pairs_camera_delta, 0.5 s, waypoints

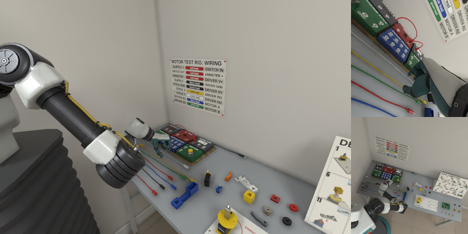R -54 184 865, 27 93 26, 74 -38 56, 18, tips 15 24 125, 15 70 126, 6 44 75, -10 40 66, -21 39 59. Base. Camera 580, -7 -91 -41

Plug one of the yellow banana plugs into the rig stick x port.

position x=+126 y=+54 z=-126 rotation rx=-16.8 ry=+6.5 rz=-9.1 grip=-1 thumb thumb_x=+0 thumb_y=+0 thumb_z=+0 index index_x=+0 index_y=+0 index_z=+0 middle middle_x=+0 middle_y=+0 middle_z=+0 ring ring_x=+0 ring_y=+0 ring_z=+0 little little_x=+0 little_y=+0 little_z=+0 | base forward=+0 left=+0 turn_left=+0.0
